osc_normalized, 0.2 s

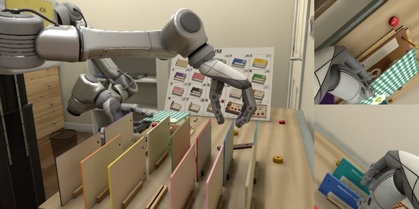R 831 -161 991, 0 0 -100, 100 9 0, 24, tips 15 30 135, 25 71 136, 6 71 136, -12 71 132. L 558 -16 926, 100 1 5, -5 -6 100, 0, tips 17 -43 135, 25 -58 136, 6 -57 134, -11 -53 131. Base. Camera 912 -821 1198, -36 90 -25, 93 36 -4

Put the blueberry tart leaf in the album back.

[0.000, 0.001, -0.004, 0.000, 0.000, 0.000, 0.53, 0.000, 0.000, 0.000, 0.000, 0.000, 0.000, 0.000, 0.000, 0.000, 0.000, 0.000, 0.000, -0.001, 0.007, 0.000, 0.000, 0.000, 0.000, 1.00, 0.000, 0.000, 0.000, 0.000, 0.000, 0.000, 0.000, 0.000, 0.000, 0.000, 0.000, 0.000, 0.000, 0.000, 0.000]
